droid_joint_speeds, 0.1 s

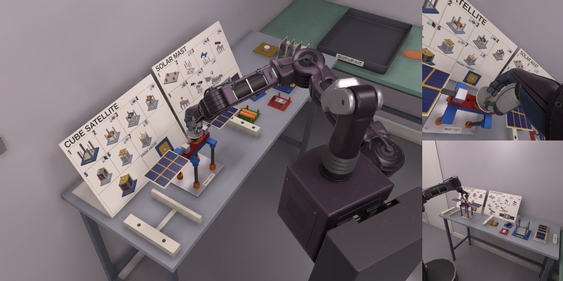R joints 105 6 -108 94 66 -67 88, 521 110 225, 1 0 -100, 99 16 1, 16, tips 13 26 104, 20 54 105, 5 54 105, -8 33 56, -18 33 50. Torso joints 736. Base. Camera -309 470 1099, 62 -32 -71, -45 -89 0

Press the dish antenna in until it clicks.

[-0.04, -0.03, -0.01, -0.07, -0.02, 0.02, -0.03, 0.78, 0.000, 0.000, 0.000, 0.001, 0.010, 0.000, 0.000, 0.000, 0.000, 0.000, 0.000, 0.000, 0.000, 0.000, 0.000, -0.001, 0.000, 0.000, 0.00]
